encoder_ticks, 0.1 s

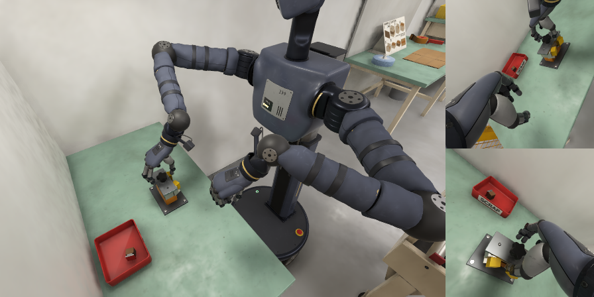R joints 104 30 -116 108 56 -65 92, 561 -93 121, -1 -1 -100, 100 -4 -1, 55, tips 15 12 124, 24 82 125, 7 82 125, -10 40 66, -21 39 59. L joints 82 62 -74 128 71 -68 35, 466 166 201, 0 0 -100, -84 54 0, 22, tips 15 -21 124, 16 -73 125, 7 -43 74, -10 -40 66, -22 -39 59. Torso joints 727. Base. Camera 688 466 737, -43 -60 -68, -81 59 -1
3230,2391,726,3276,2686,1310,3099,55,15,12,124,24,82,125,7,82,125,-10,40,66,-21,39,59,2977,2749,1203,3504,2857,1271,2451,22,15,-21,124,16,-73,125,7,-43,74,-10,-40,66,-22,-39,59,727,0,0,2048

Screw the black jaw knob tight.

3245,2451,697,3268,2727,1517,2813,55,15,12,124,24,82,125,7,82,125,-10,41,66,-21,39,59,2976,2750,1203,3503,2857,1272,2450,22,15,-21,124,16,-73,125,7,-44,73,-10,-41,65,-21,-39,58,727,0,0,2048
